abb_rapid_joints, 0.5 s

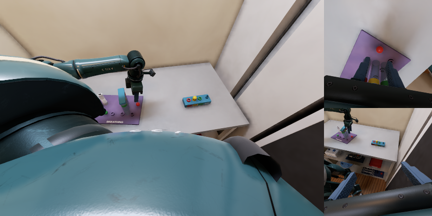R joints -18 49 73 133 -58 102 -38, 254 -339 389, 48 66 -58, 87 -44 22, 110. L joints 35 66 -50 108 -113 96 -5, 363 373 90, -14 13 -98, -66 -75 0, 40. Torso joints 460. Base. Head 32 56. Camera 90 37 576, 48 30 -82, 52 -85 0
T_ROB_R: MoveAbsJ [-18.5,49.1,72.6,133.3,-57.9,101.9,-38.2], vmax, fine, tool0;
T_ROB_R: g_MoveTo 110.0;
T_ROB_L: MoveAbsJ [35.3,66.1,-50.3,108.5,-113.5,96.0,-5.3], vmax, fine, tool0;
T_ROB_L: g_MoveTo 39.9;
Set_torso [459.8];
Set_base [0.0,0.0,0.0];
Set_head [31.6,55.6];

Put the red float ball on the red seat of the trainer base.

T_ROB_L: MoveAbsJ [32.2,61.0,-53.8,101.5,-119.3,90.4,-6.4], vmax, fine, tool0;
Set_base [-0.1,0.0,0.0];
Set_head [31.5,55.5];
